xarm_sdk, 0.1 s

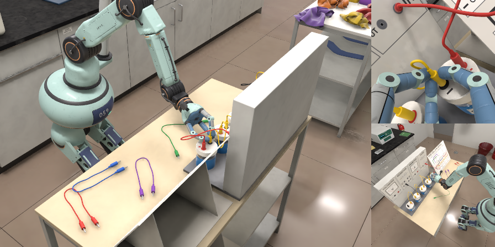R 624 -126 125, 86 -45 -23, -37 -25 -90, 8, tips 0 -12 144, 14 8 145, -7 1 142. Base. Camera 1028 -1092 984, -37 70 -61, 88 48 2
arm.set_servo_cartesian([623.7, -126.3, 125.0, -104.5, -22.3, -111.8])
arm.set_gripper_position(46)
arm.move_thumb(0.0, -11.8, 144.2)
arm.move_index(13.9, 8.1, 145.1)
arm.move_middle(-7.5, 0.9, 141.5)
base.move(0.0, 0.0, 0.0)

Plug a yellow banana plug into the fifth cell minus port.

arm.set_servo_cartesian([623.7, -126.4, 117.9, -104.9, -22.2, -111.6])
arm.set_gripper_position(0)
arm.move_thumb(0.0, 1.9, 136.6)
arm.move_index(-7.2, -5.5, 131.1)
arm.move_middle(6.6, -1.1, 133.7)
